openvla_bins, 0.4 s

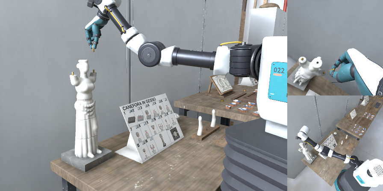R -235 -233 1089, -1 98 22, -82 -13 56, 0, tips 16 38 124, 16 55 126, 7 45 63, -10 43 56, -22 41 51. Base. Camera 585, 1 -97 -22

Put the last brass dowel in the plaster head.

98 138 111 129 126 129 0 128 128 128 128 128 128 128 128 128 128 128 128 128 128 128 128 128 128
